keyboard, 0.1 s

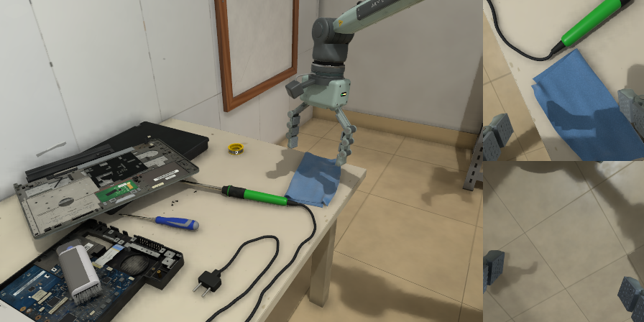R 687 277 830, 0 100 0, -99 0 -17, 116. L 138 366 641, -10 99 -12, -70 2 72, 110. Camera 465, -3 50 86, 100 5 0

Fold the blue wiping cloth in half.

L> d1 f5 w3 e5 x40
